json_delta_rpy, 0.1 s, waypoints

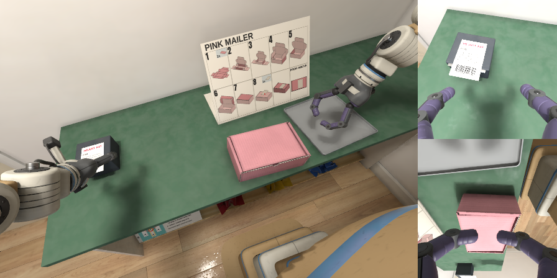R 394 -153 141, 2 47 -88, -100 5 0, 22, tips 0 -20 130, 0 19 131. L 448 500 169, 62 8 -78, 21 -98 7, 92, tips 0 55 146, 0 -54 147. Base. Camera 128 240 610, 55 -11 -83, -30 -95 -7

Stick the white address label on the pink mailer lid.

{"right": {"position": {"x": 0.6, "y": -0.4, "z": -0.4}, "rotation": {"roll": -0.2, "pitch": -0.6, "yaw": -0.1}, "thumb": {"thumb_x": 0.0, "thumb_y": 0.9, "thumb_z": -0.6}, "index": {"index_x": 0.0, "index_y": 0.1, "index_z": -0.4}}, "left": {"position": {"x": -9.5, "y": 90.6, "z": 5.3}, "rotation": {"roll": 4.9, "pitch": -4.7, "yaw": 6.4}, "index": {"index_x": 0.0, "index_y": -0.4, "index_z": 0.1}}, "base": {"forward": 0.1, "left": -0.7, "turn_left": 0.0}}
